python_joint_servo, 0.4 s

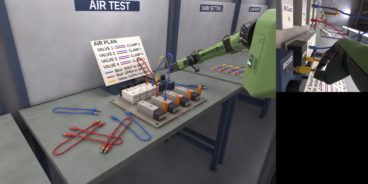R joints -25 76 47 72 0, 398 -631 991, 88 -14 -45, 24 96 17, 0, tips 20 38 124, 22 57 126, 6 33 91, -12 68 122. Torso joints 750. Base. Camera 358 613 1361, 18 -90 -39, -98 -20 0
arm.servo_j([-0.435, 1.318, 0.818, 1.253, 0.002])
arm.gripper.move(0.000)
arm.move_thumb(0.020, 0.038, 0.124)
arm.move_index(0.022, 0.057, 0.126)
arm.move_middle(0.006, 0.033, 0.091)
arm.move_ring(-0.012, 0.068, 0.122)
torso.move(0.750)
base.move(0.000, 0.000, 0.000)

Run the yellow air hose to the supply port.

arm.servo_j([-0.434, 1.317, 0.820, 1.251, 0.002])
arm.move_thumb(0.020, 0.041, 0.124)
arm.move_index(0.021, 0.054, 0.125)
